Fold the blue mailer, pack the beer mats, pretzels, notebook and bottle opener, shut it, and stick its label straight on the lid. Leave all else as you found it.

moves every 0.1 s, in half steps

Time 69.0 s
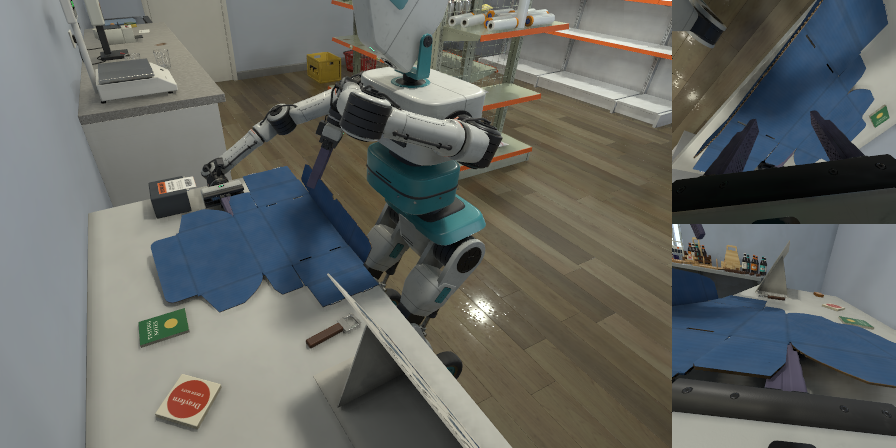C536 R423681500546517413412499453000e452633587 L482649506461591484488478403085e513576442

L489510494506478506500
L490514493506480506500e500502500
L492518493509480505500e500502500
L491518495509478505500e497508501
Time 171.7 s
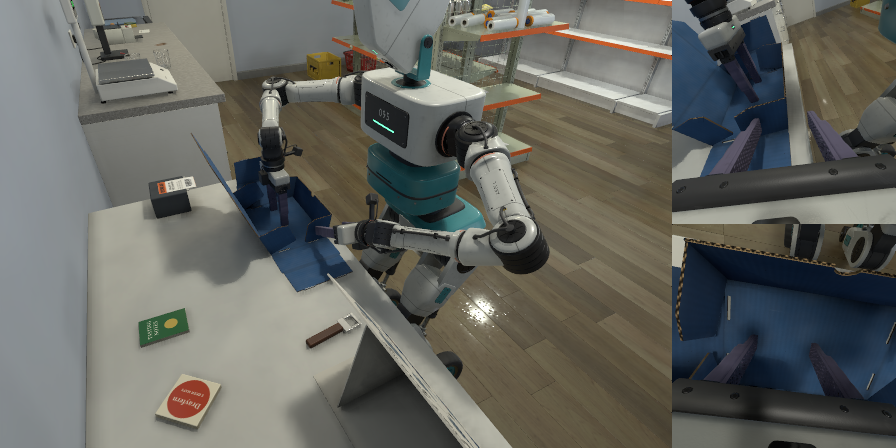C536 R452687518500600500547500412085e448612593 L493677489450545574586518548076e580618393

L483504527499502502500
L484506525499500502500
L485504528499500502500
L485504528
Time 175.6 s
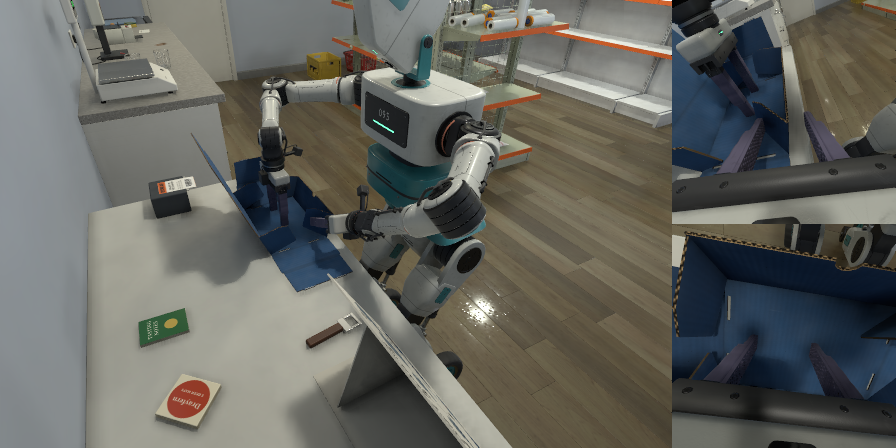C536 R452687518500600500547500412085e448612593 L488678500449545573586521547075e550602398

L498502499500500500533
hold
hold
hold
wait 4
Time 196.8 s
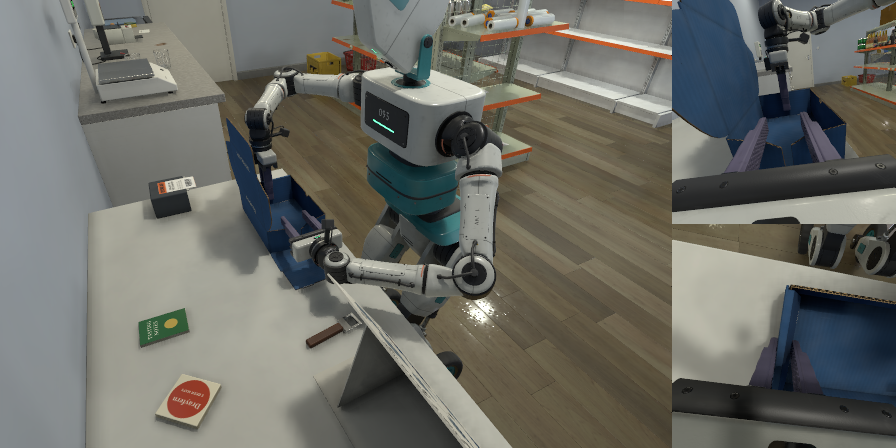C536 R441681540502600500546499411020e455609613 L467667488454506588589500546053e570653409

R501504498504500502490
R501504498504500502490
R501504498502498501491
R502504496502498501492
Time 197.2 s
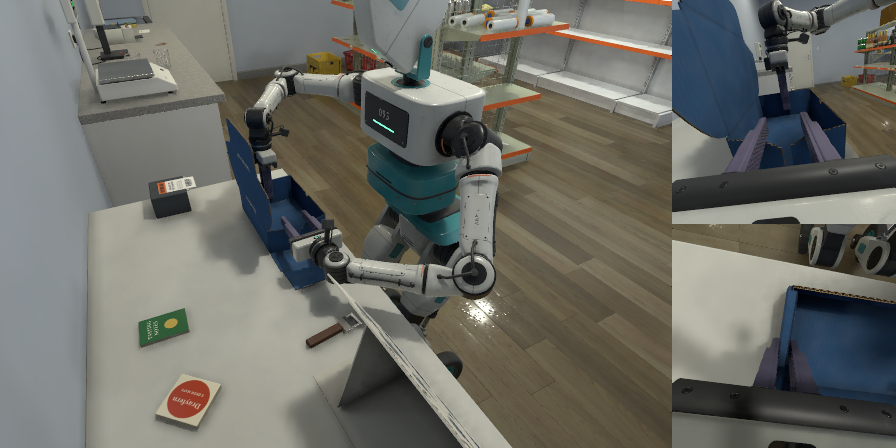C536 R441681540501600500546499411014e456609614 L467666488454506588589500546053e570653409

R503504495504500502493
R503504495502500501493
R503504495502498501493
R503504495502498501495
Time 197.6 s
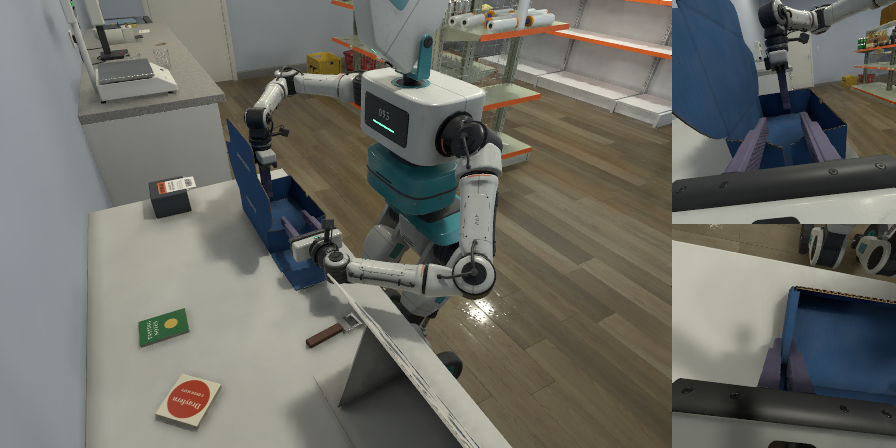C536 R441681540501600500546500411009e455609614 L467667488454506588589500546053e570653409

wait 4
R504504493500498500506
hold
R504506493
R504510493
R504512493
R504516493
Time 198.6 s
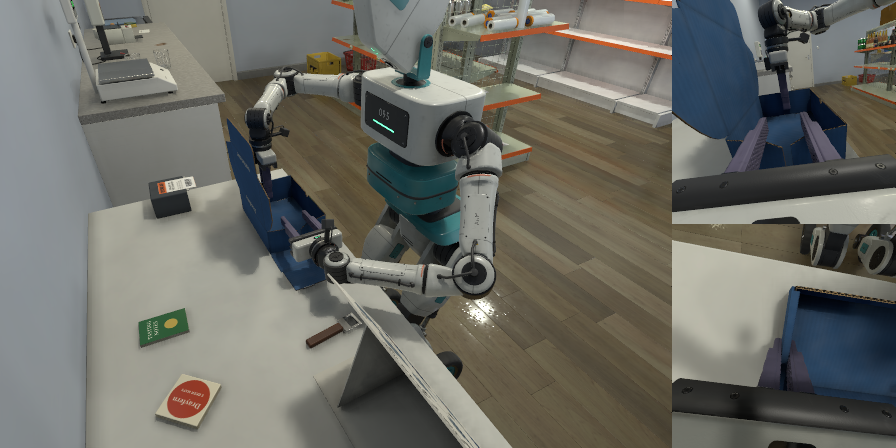C536 R441681540501600501546501411009e455609613 L467667488454506588589500546053e570653409

R504520493
R504522493 L500518500
R504524493
R504526493
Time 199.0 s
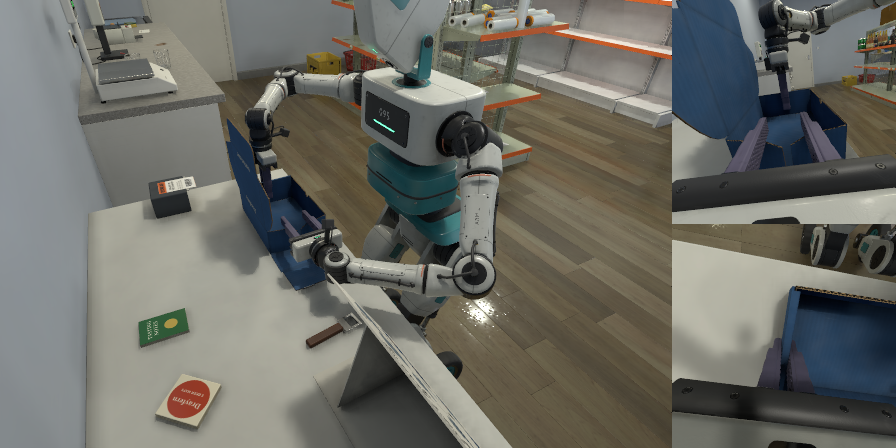C536 R441682540500600501546501411009e455609613 L467667488454506588589500546053e570653409

R504528493
R504530493
R506532494501500498506
R506530494
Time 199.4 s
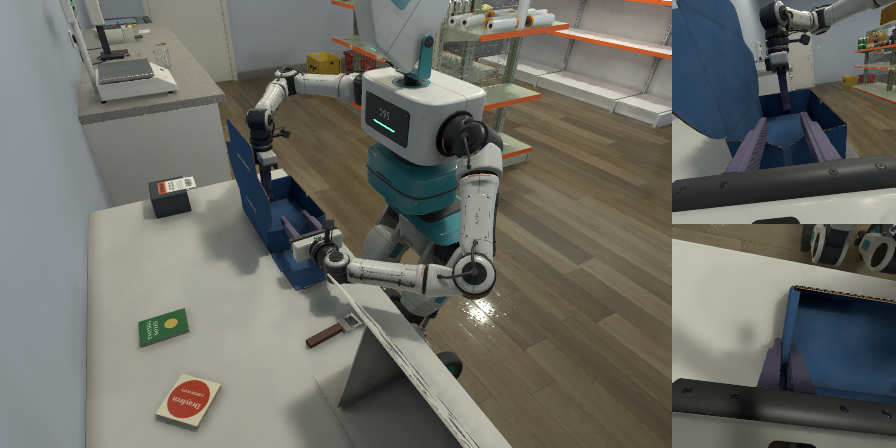C536 R440682540499600500546501411009e455610613 L467667488454506588589500546053e570653409

hold
hold
hold
hold
hold
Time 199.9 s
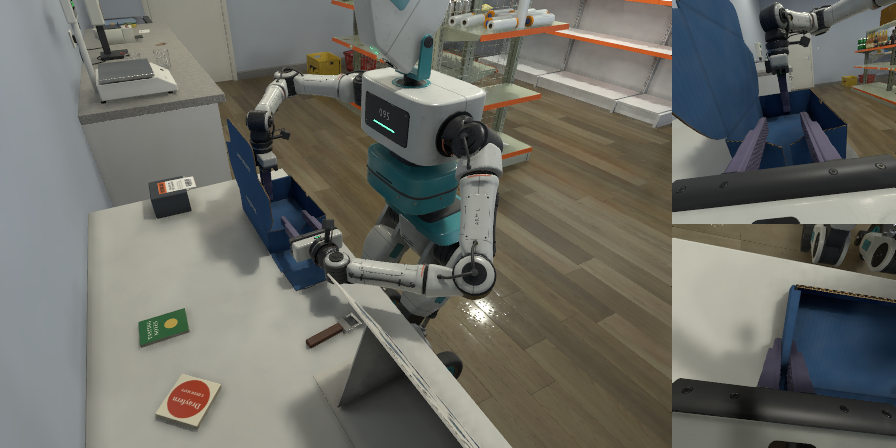C536 R441683540499600500546501411009e455610613 L467666488454506588589500546053e570653409

R505520496499498497490
R505522496
R505524496
hold
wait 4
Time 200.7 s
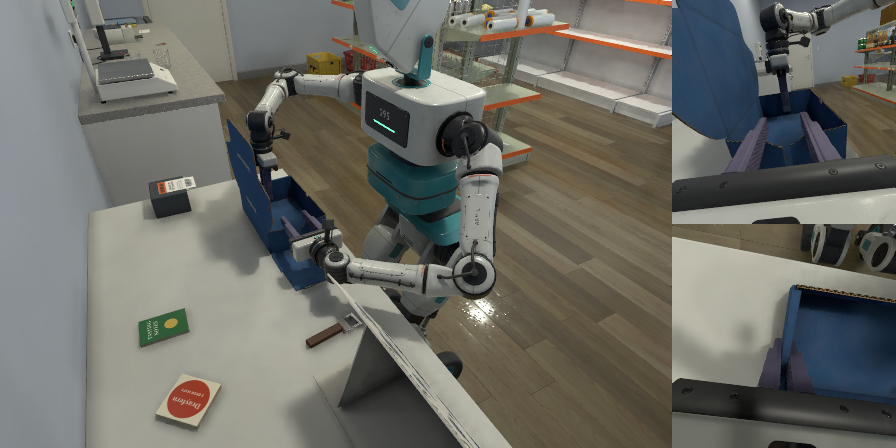C536 R440683540499600500546501411008e455610613 L467666488454506588589500546053e570653409

R506524497 L498492499496500495500
L499484497492500493500
L502482492488500493500
L509488484481500490500
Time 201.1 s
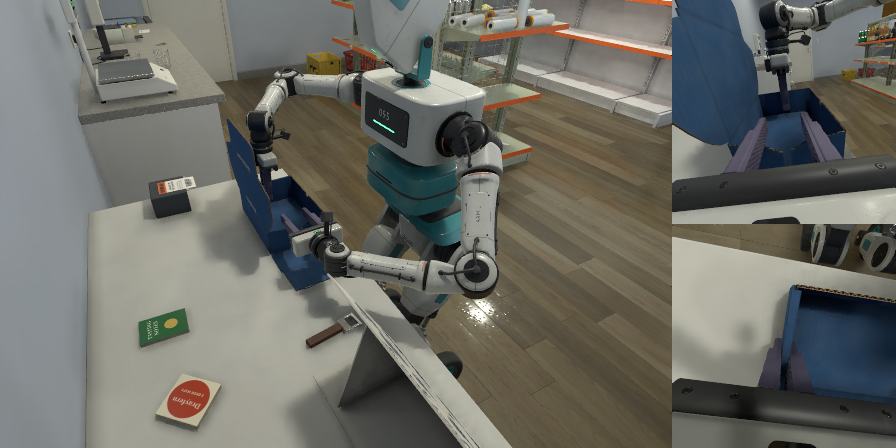C536 R440683540499600500546501411008e455610613 L468664487454514588589500546054e570648405

L517492468474500486500
L525496454472500485500
L525498450472500485500
L523502453470502484500
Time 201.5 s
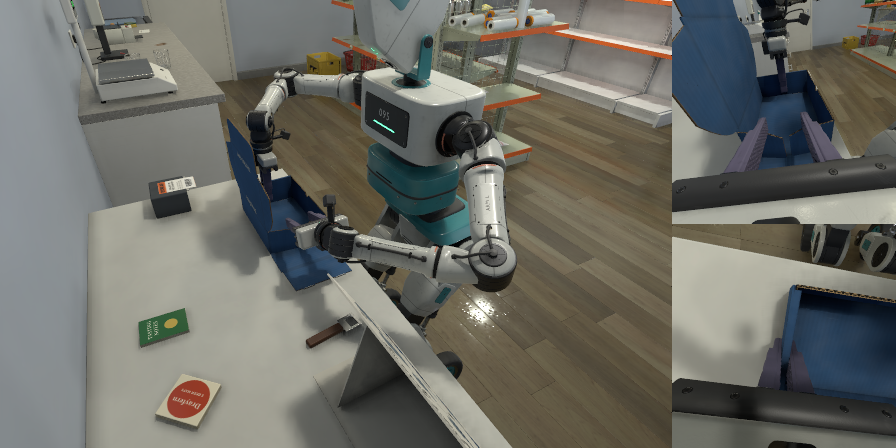C536 R440683540499600500546501411008e455610613 L473662479456536582588500547054e573633398

L521506457470502484500
L521508457472500485500
L518510458473500483500
L518512458471502482500
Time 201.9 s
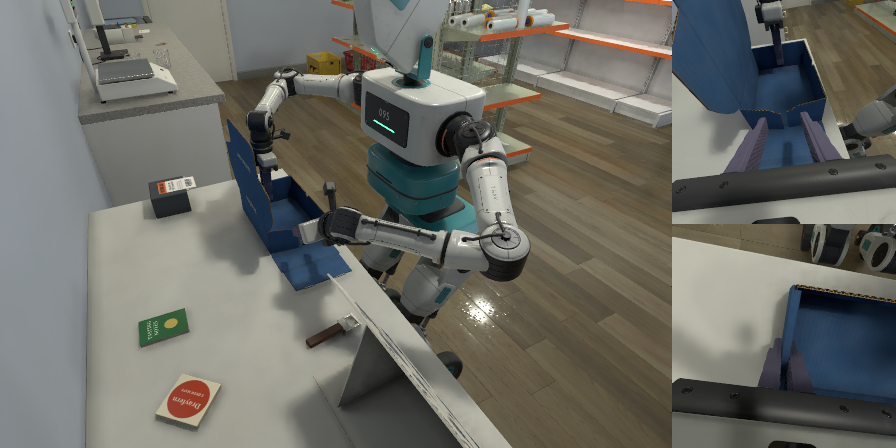C536 R440683540499600500546501411008e455610613 L478664469462558572588500547054e574623394

L518514458470502484500e492462493
L520516459472500485500
L519518460472500485500
R506526497 L518520462470500484500
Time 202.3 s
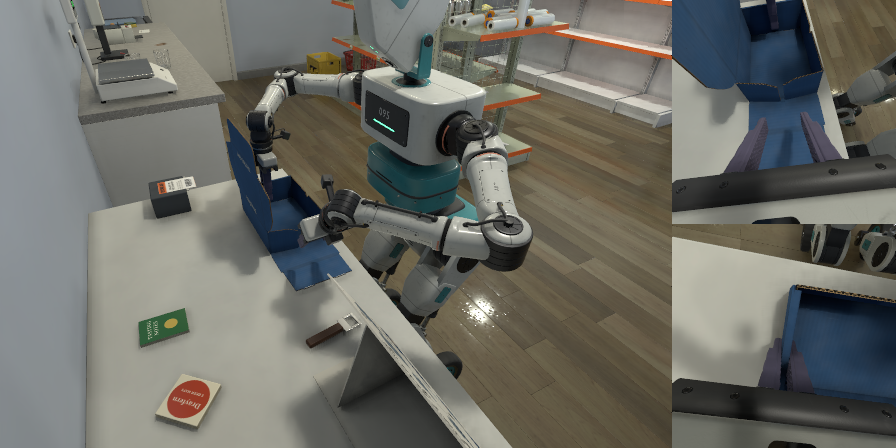C536 R440683540499600500546501411008e455610613 L483667460470577557588500547054e572616393

L514518465470502484500
L514518466470502484500
L514518466471500482500
L514518469471500482500
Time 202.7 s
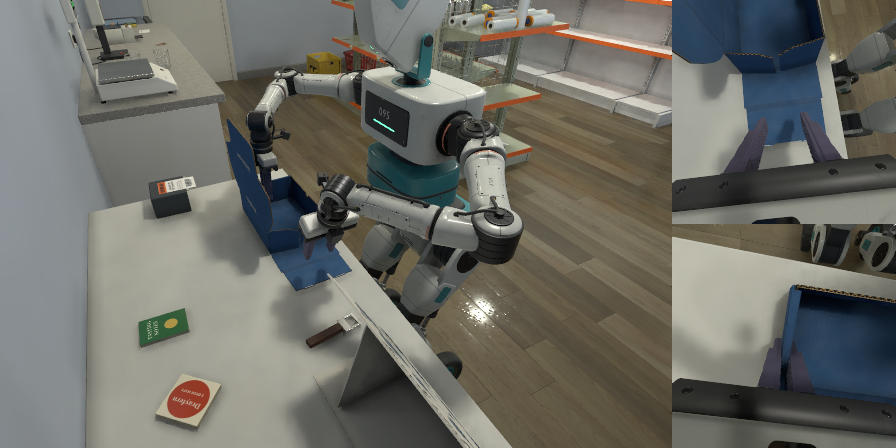C536 R440683540499600500546501411008e455610613 L486670452481591538589500546054e567612394

L514522469472500485500
L513522471472500485500
L515526472470500484500
L512528473470500484500e461486509
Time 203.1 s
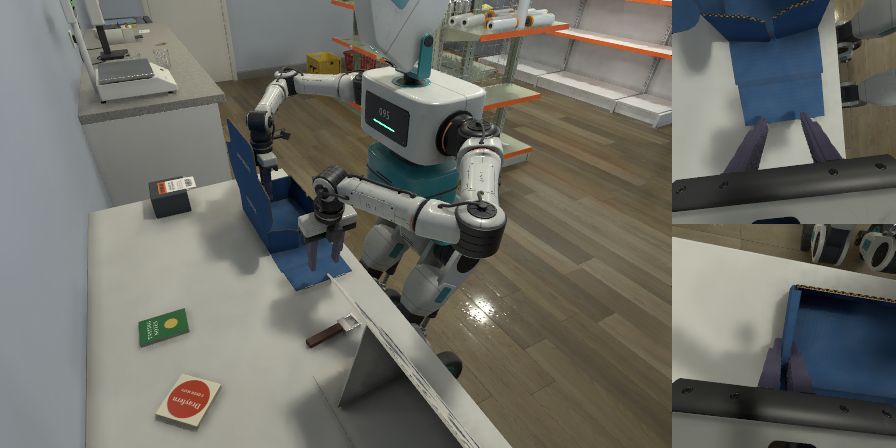C536 R440683540499600500546501411008e455610613 L490675445492598516589500546054e559610395

L510532473474500486500
L508532477475500487500
R506524497 L506532485479500489500
L505528491486500492500
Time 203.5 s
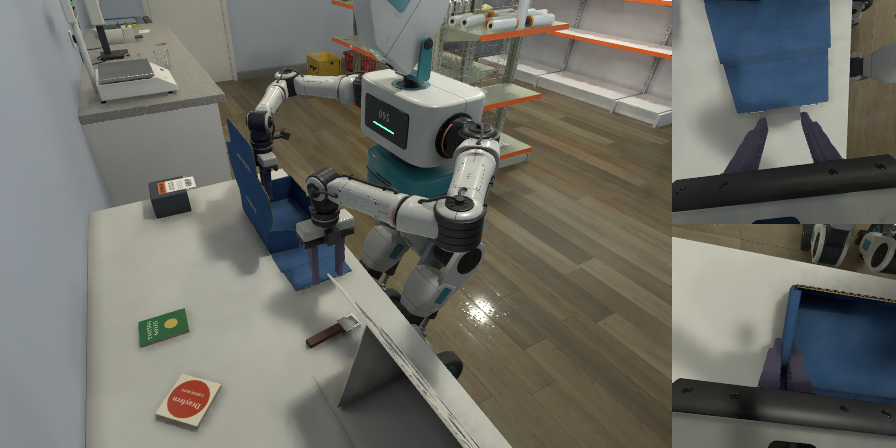C536 R440683540499600500546501411008e455611613 L492682441502600498589500547054e551609398

L503516495493500496500
hold
hold
L497504501501500498460
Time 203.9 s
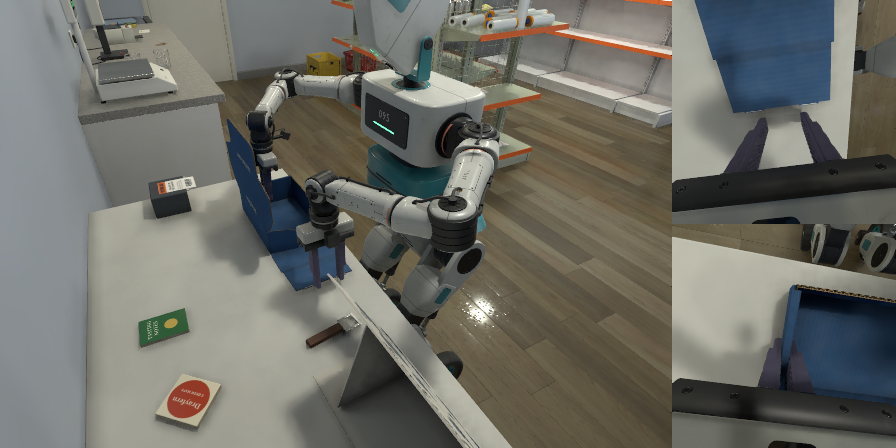C536 R440683540499600500546501411008e455611613 L493684440503600494588500547054e550610398

L497506501501500498460
L497508501500500500460
L497510501
L499510502500500500460
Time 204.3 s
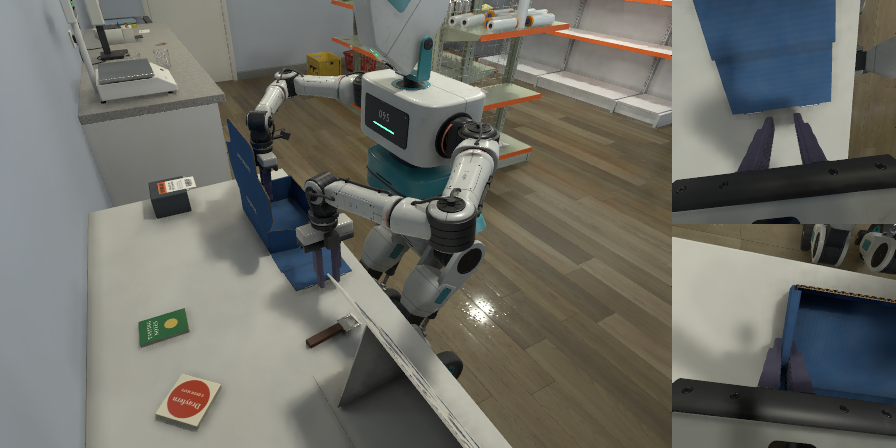C536 R440683540499600500546501411008e455611613 L493685440503600494588500547022e549610398

L497510501500500500478
L496510503
L496512503
L497510501
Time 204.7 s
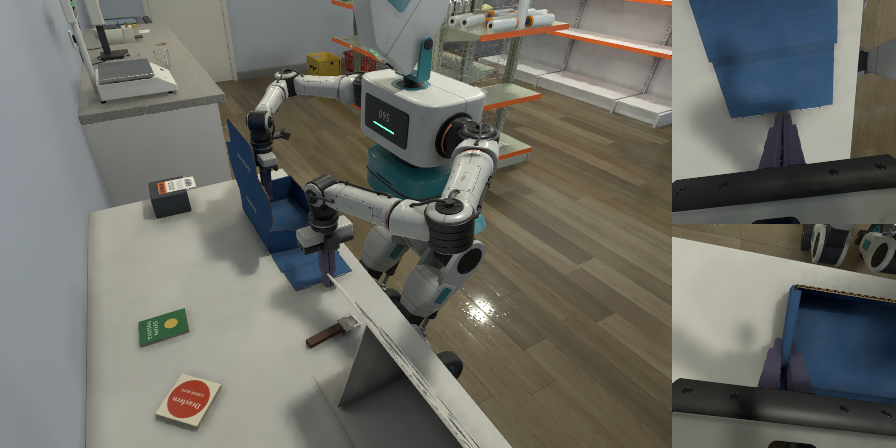C536 R440683540499600500546501411008e455611613 L493687441503600494588500547000e549611399

L497506501
hold
L498502499
hold
L498502499
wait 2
L498502499
hold
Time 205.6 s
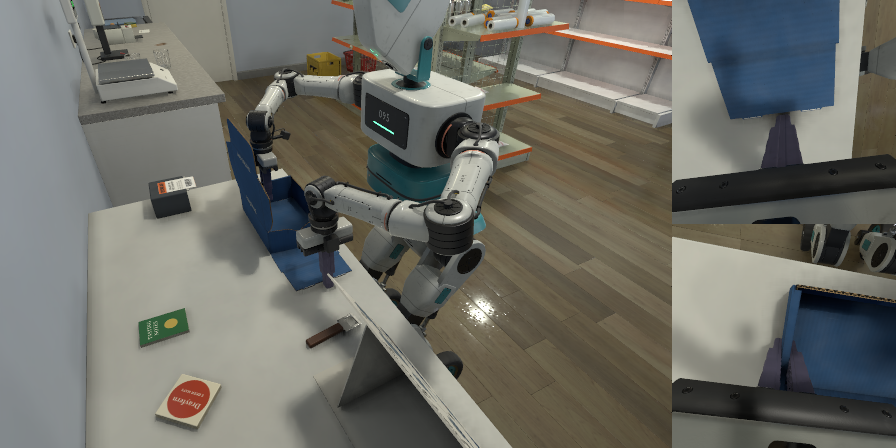C536 R440683540499600500546501411008e455611613 L492688441503600494588500547000e549612399

hold
L495502502
L493502505
L493502508
L494502506
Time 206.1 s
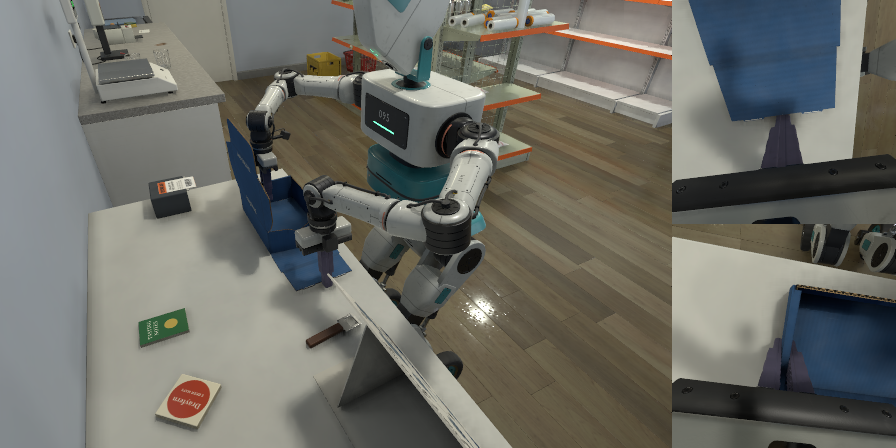C536 R440683540499600500546501411008e455611613 L492688442503600494588500547000e548612399

L496502507
L495502509
hold
hold
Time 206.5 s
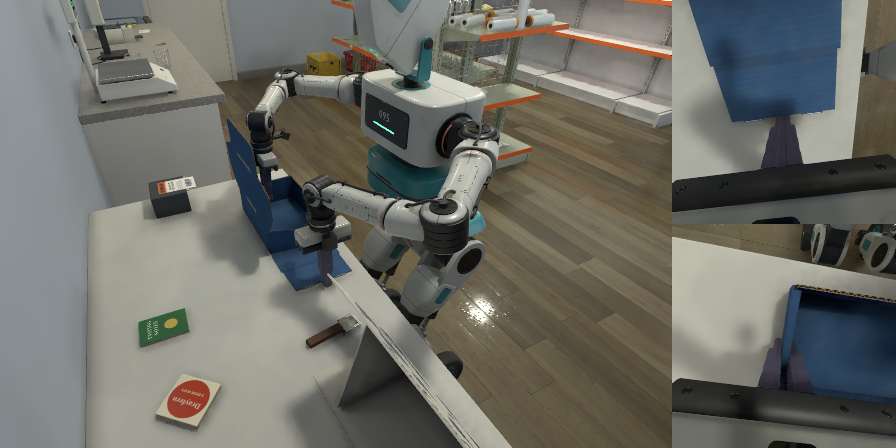C536 R440683540499600500546501411008e455611613 L492688442504600493588500547000e547612400

L495498509
L495494509
L495488509
L495486509
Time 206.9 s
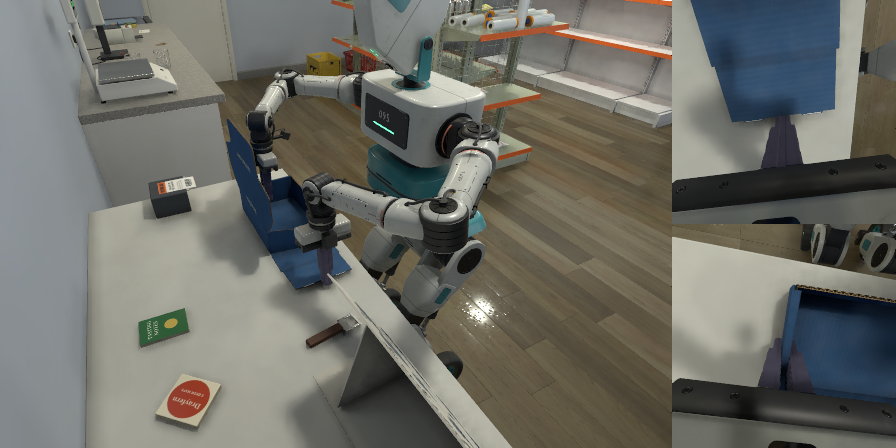C536 R440683540499600500546501411008e455611614 L492686442504600493588500547000e547611400

L495484509
L494482511
L494482511504502500500
L494482511506502501500
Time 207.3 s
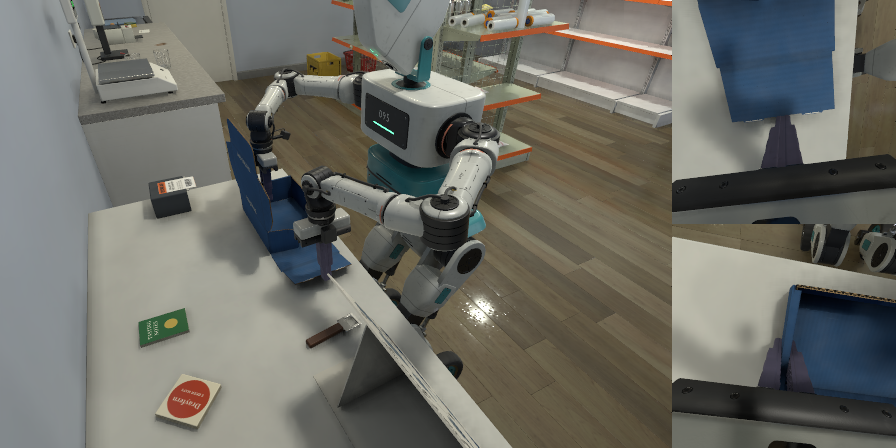C536 R440683540499600500546501411008e455611613 L491682443504600494588499547000e547610400

L493482512
L493482512505500503500
L492484514507500504500
L494484515507502504500
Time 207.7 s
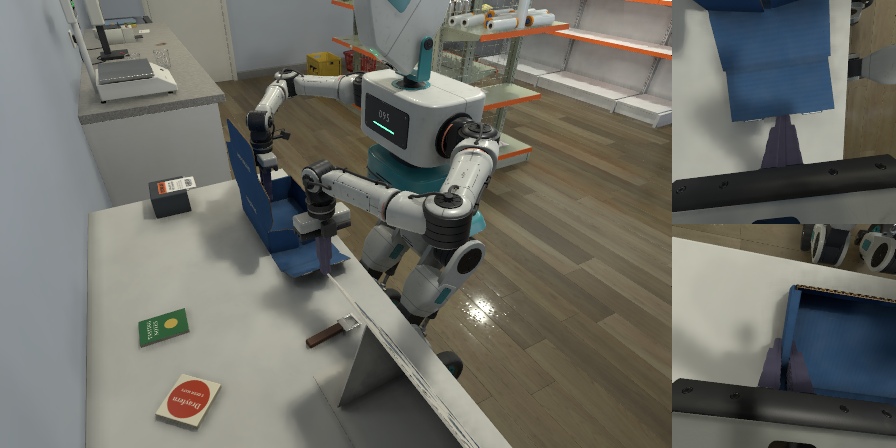C536 R440683540499600500546501411008e455611613 L491678444502600497588500547000e547609399

L492482514507502504500
L490484515508500502500
L490486515508500502500
L490488515509500505500
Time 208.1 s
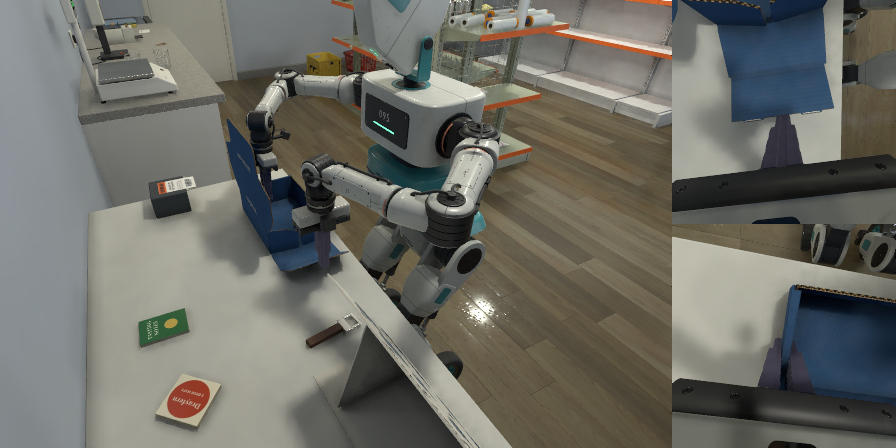C536 R440683540499600500546501411008e455611613 L490674446500600501589499547000e548608399

L492490511509500505500
L490492510507502504500
L492492511507500504500
L493492510507500504500
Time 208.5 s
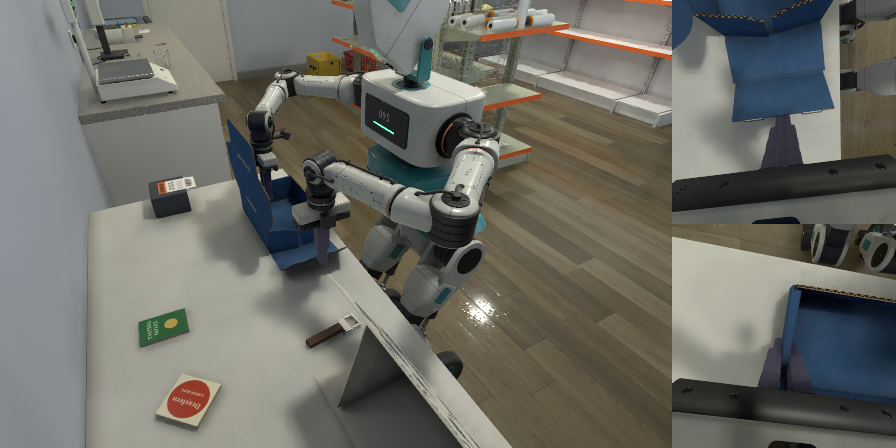C536 R440683540499600500546501411008e455611613 L489672448498600506588500547000e549607398

L493496508505500503500
L494498506505500503500
hold
hold
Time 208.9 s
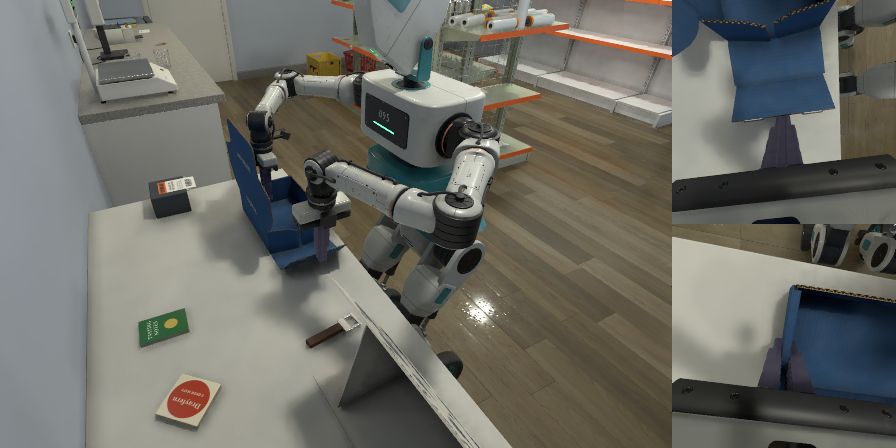C536 R440683540499600500546501411008e455611613 L488671448496600508588500547000e551608398

hold
L497504505
L497504505504500500500
L495504504508502502500e512498495
L495502504511502506500
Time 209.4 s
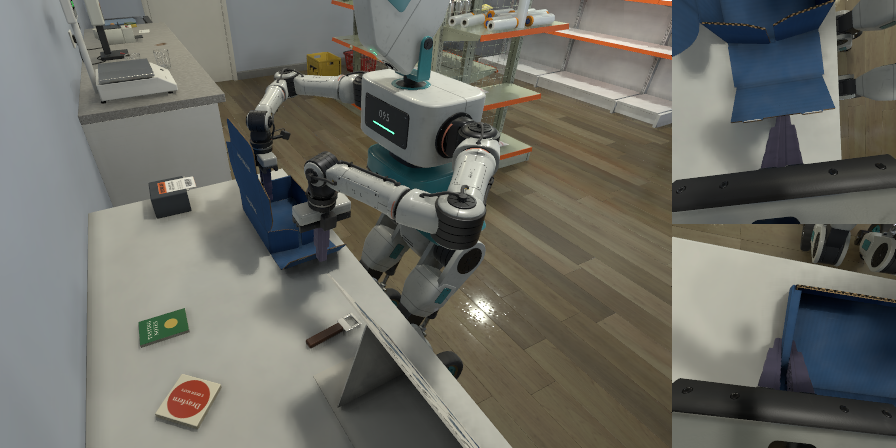C536 R440683540499600500546501411008e455611613 L488671449495599512589499546000e552608397

L494502506514500508500
L493504508516500509500
L493504508518500509500
L493504508519500510500
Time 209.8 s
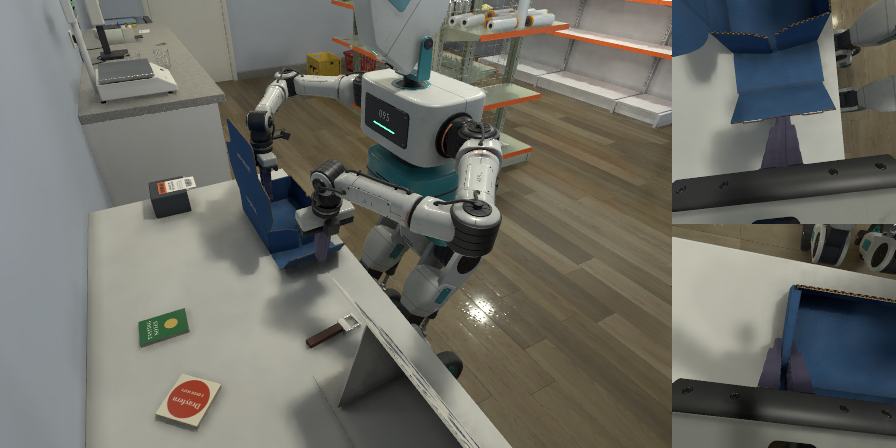C536 R440683540499600500546501411008e455611613 L488672450488597523589500546000e558610395

L492504507519500510500
L493506510519500510500
L493506508519500508500
L493508508519500508500
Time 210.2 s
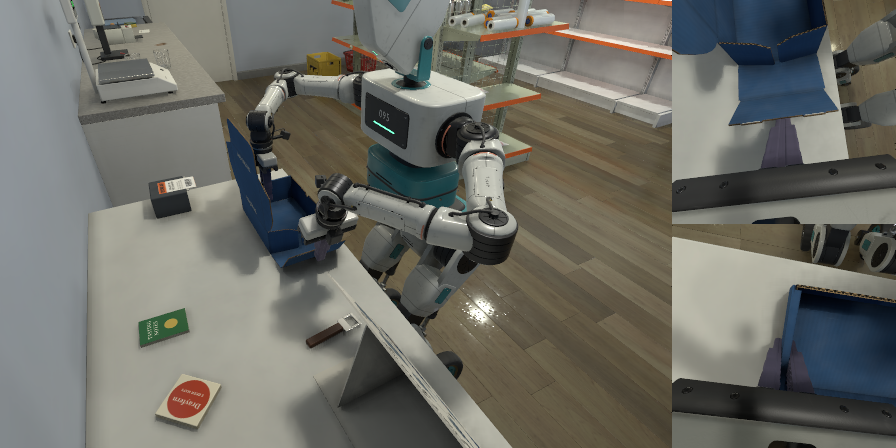C536 R440683540499600500546501411008e455611613 L487673452482591537589499546000e565613394

L493510508518500509500
L493512508518500509500
L492514514516500509500
L490514519511500506500
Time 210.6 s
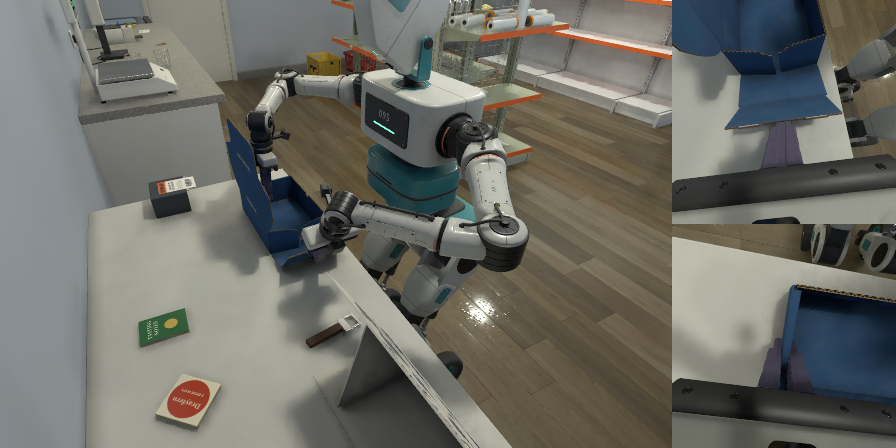C536 R440683540499600500546501411008e455611613 L486675454476584548589500546000e571617393

L486506522500500500500
L484494521493500496500
L484484521488502493500
L482478525485506494500
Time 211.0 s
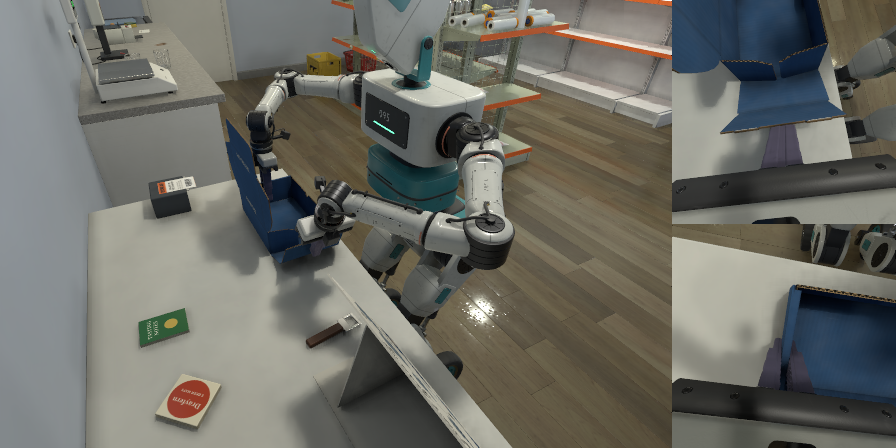C536 R440683540499600500546501411008e455611613 L483673458479588542589500545000e565616394

L484476525484508496500
L483480527486510497500
L484486525488512498500
L490488515487514500500
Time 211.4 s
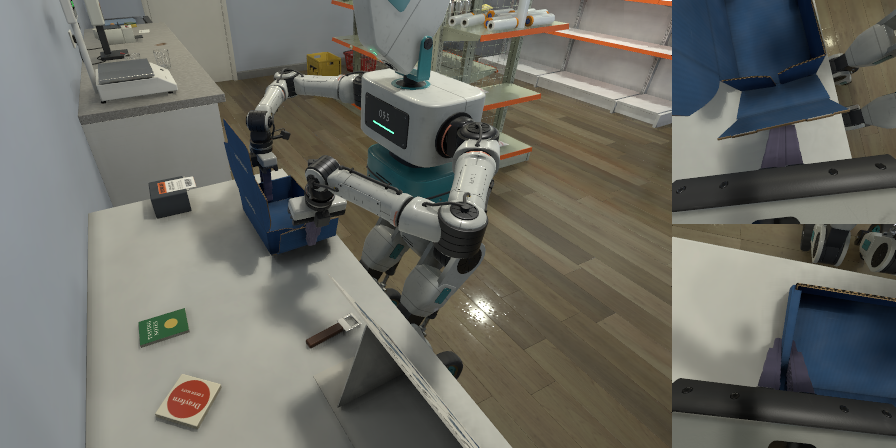C536 R440683540499600500546501411008e455611613 L481668463484593532593503537000e553612397

L492488511488516501500
L493488510491516500500e471480512
L495490509491516500500
L495492509490518501500
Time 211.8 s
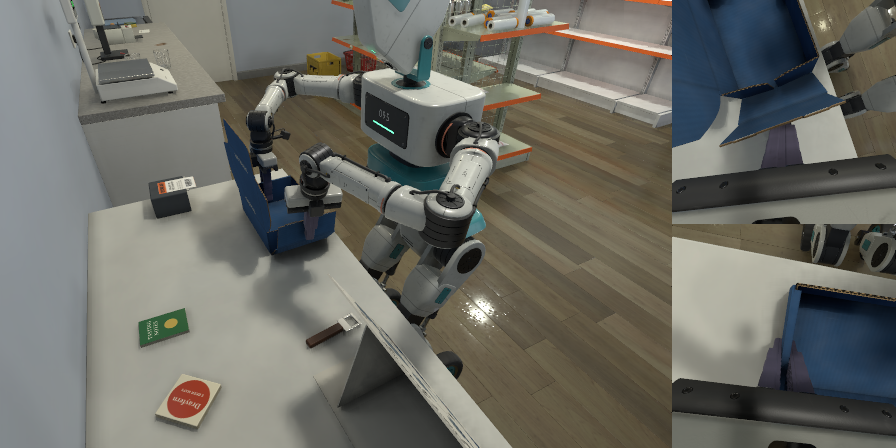C536 R440683540499600500546501411008e455610613 L480666465488596527597506525000e547608400

L496494507490520501500
L494494506490522501500
L494496506490524501500
L494496506490526501500
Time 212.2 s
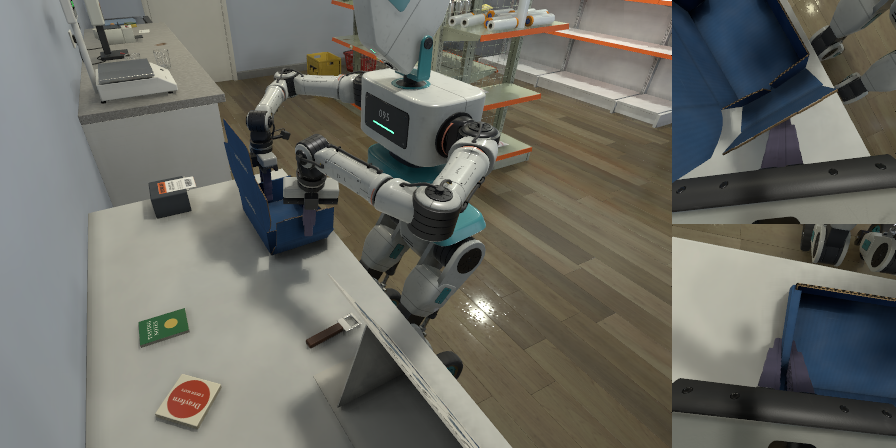C536 R440683540499600500546501411008e455610613 L479664466490597521599508507000e542606402

L494494506490528501500
L493492510490528501500
L493492510492528502500
L493494508495528502500
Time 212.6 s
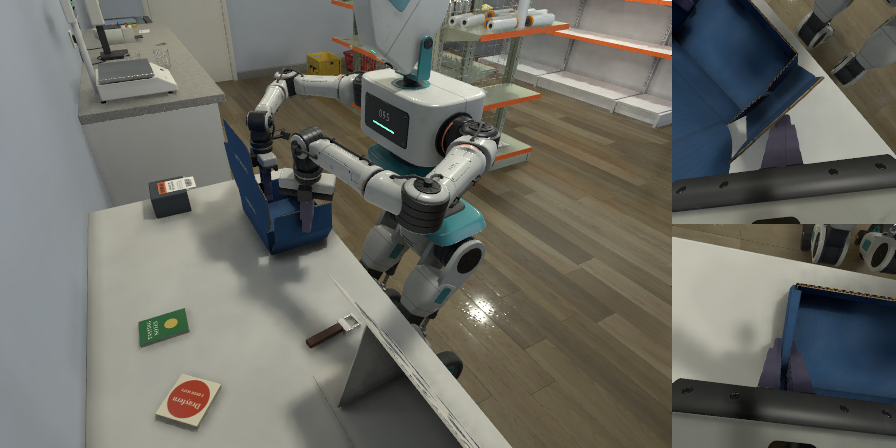C536 R440683540499600500546501411008e455610613 L478662468493598516598510484000e537604405

L493494508495528502500
L493494510492528502500
L493494510493528501500
L493494510494528499500
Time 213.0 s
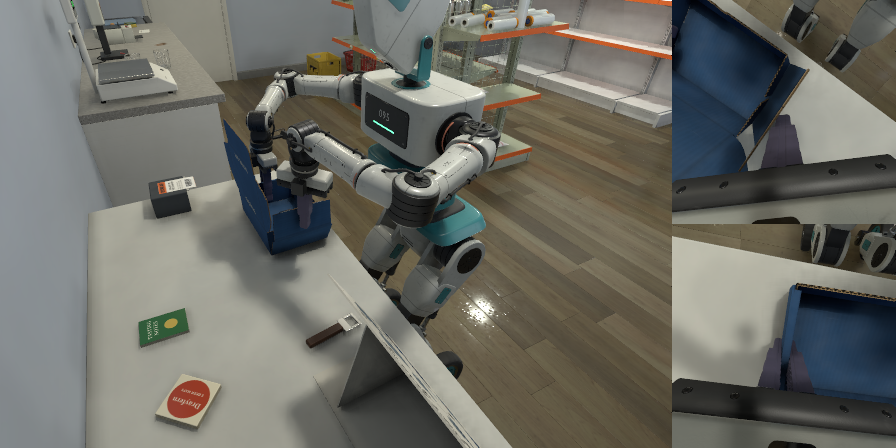C536 R440683540499600500547501411008e455610613 L477661470495599512592509463000e533603408

L493494510495528502500
L493494510495528502500
L493494510494528499500e483486516
L493492510494528499500
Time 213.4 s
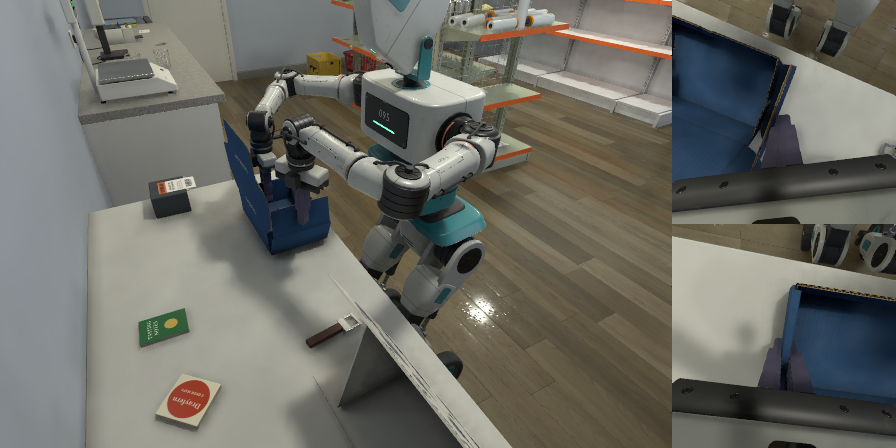C536 R440683540499600500547501411008e455610613 L476659472497600508582507443000e529601411

L492492511494528499500
L490494510494528499500
L493494510494528499500
L495494509494528499500
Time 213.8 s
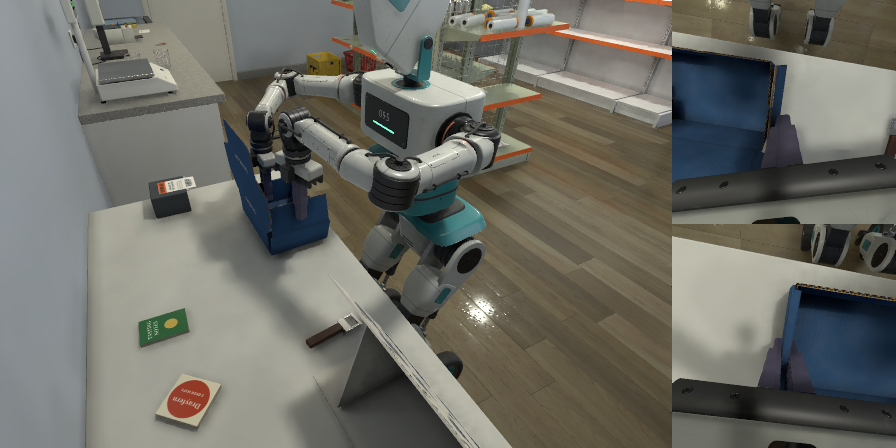C536 R440683540499600500547501411008e455610613 L475657474499600504567504426000e525599415

L493496510496528498500
L491496509495528497500
L491498509495524497500
L493498510496520498500
